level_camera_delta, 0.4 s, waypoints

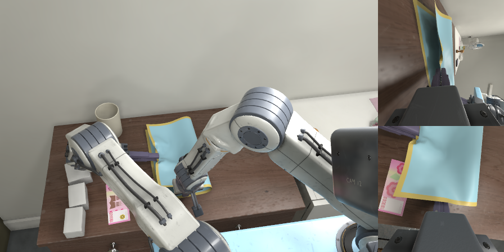R -12 927 520, -6 95 30, 98 0 22, 0. L -114 910 644, 92 34 20, 34 -94 7, 2. Camera 942, 0 76 65, 100 0 0

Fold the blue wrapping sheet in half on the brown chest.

R500504501500500500500 L499503501500500500498
